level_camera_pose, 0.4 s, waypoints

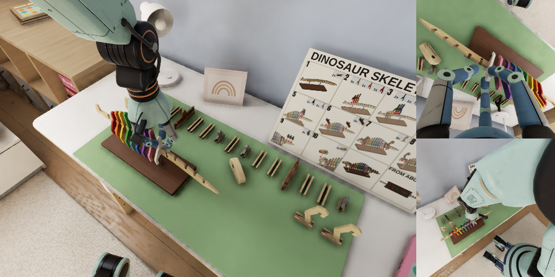R -117 445 357, 4 100 1, -83 3 56, 18, tips 0 -23 147, 12 7 148, -14 7 148. Base. Camera 600, 0 78 63, 100 0 0
R471611339504600501417503556018t500500500i500500500m500500500 B500500500

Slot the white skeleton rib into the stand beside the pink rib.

R471611339504600501417503556019t500499500m499500500
